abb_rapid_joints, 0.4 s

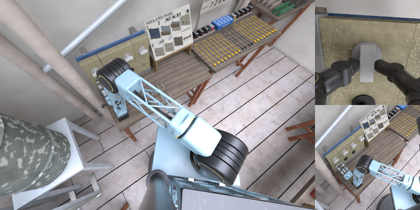R joints -59 80 7 97 19 -91 -8, 505 699 121, 75 66 3, -3 -1 100, 20, tips 0 -23 175, 30 94 176, 0 20 177, -30 95 176. Torso joints 637. Base. Camera 0 213 1015, 41 6 -91, 14 -99 0
MoveAbsJ [-59.2,80.4,7.0,96.8,18.9,-91.2,-8.0], vmax, fine, tool0;
g_MoveTo 19.7;
Set_thumb [0.0,-23.3,174.7];
Set_index [30.3,94.2,176.1];
Set_middle [0.0,19.7,176.9];
Set_ring [-30.3,95.1,176.1];
Set_torso [637.0];
Set_base [0.0,0.0,0.0];

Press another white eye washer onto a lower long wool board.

MoveAbsJ [-59.2,80.3,7.1,97.2,18.9,-91.6,-7.9], vmax, fine, tool0;
g_MoveTo 26.7;
Set_thumb [0.0,-26.8,174.6];
Set_index [30.3,94.0,176.2];
Set_middle [0.0,22.2,176.9];
Set_ring [-30.3,95.7,175.9];
Set_base [-0.1,0.0,0.0];
